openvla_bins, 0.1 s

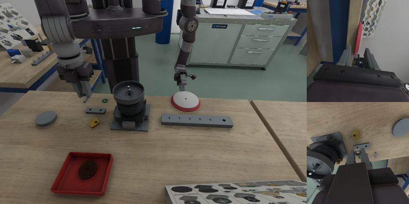R -258 -32 532, -2 74 68, -100 -5 2, 20. L 173 -89 819, -5 68 -73, 2 -73 -68, 40. Base. Camera 499, 2 -73 -68

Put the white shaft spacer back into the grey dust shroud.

138 121 124 128 128 128 0 128 128 128 128 128 128 109 128 128 128
